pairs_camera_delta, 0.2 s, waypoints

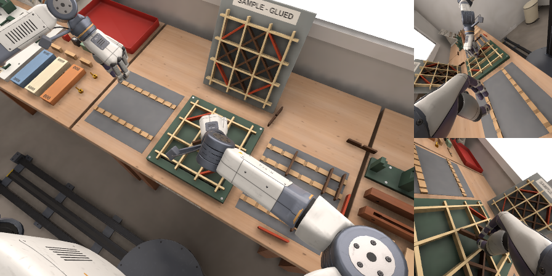R 10 -2 770, 10 32 94, -12 -94 33, 0, tips 15 39 124, 17 55 125, 6 43 68, -9 40 61, -20 38 55. L -284 -197 789, 6 45 89, -86 -43 27, 17, tips 15 -31 124, 24 -62 125, 6 -62 125, -10 -40 66, -21 -39 59. Camera 740, -5 -45 -89

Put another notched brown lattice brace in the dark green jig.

R: position x=+0 y=+1 z=+3 rotation rx=+0.1 ry=+0.1 rz=-0.1 thumb thumb_x=+1 thumb_y=+11 thumb_z=-4 index index_x=+2 index_y=-10 index_z=-4 middle middle_x=+0 middle_y=+0 middle_z=+0 ring ring_x=+0 ring_y=+0 ring_z=+1 little little_x=+1 little_y=+0 little_z=+0 | L: position x=+0 y=+0 z=+0 grip=-1 thumb thumb_x=+0 thumb_y=+0 thumb_z=+0 index index_x=+0 index_y=+0 index_z=+0 middle middle_x=+0 middle_y=+0 middle_z=+0 little little_x=+0 little_y=+0 little_z=+0
